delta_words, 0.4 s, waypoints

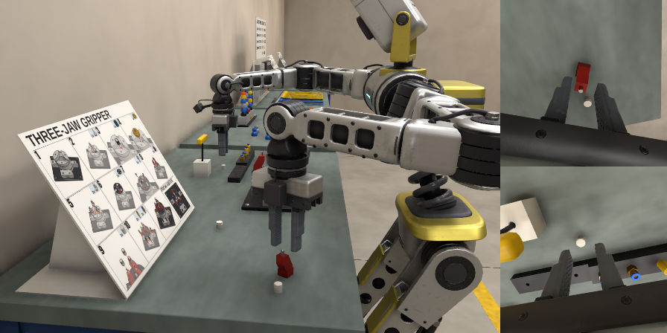R -86 336 1446, 0 100 0, 14 0 99, 30. L 60 331 740, 0 100 0, 80 0 -60, 30. Base. Camera 1257, 0 26 97, 100 0 0

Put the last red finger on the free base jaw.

R right 0 L left 3 down 41 near 1 tipaway 0 close 4
